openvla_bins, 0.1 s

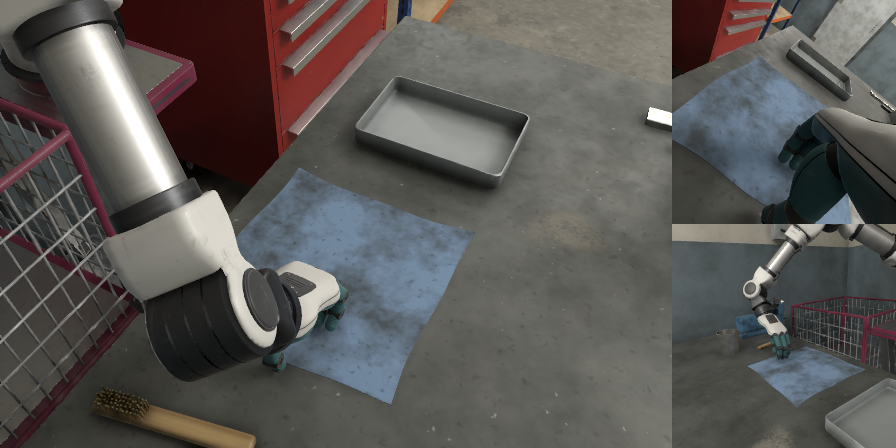R -45 121 637, 0 66 75, 47 -66 58, 50, tips 15 14 125, 21 79 125, 4 79 125, -12 80 122. Camera 578, 0 -66 -75

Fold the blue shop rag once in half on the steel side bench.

128 129 129 128 128 128 134 128 128 128 128 128 128 128 128 128 128 128 128
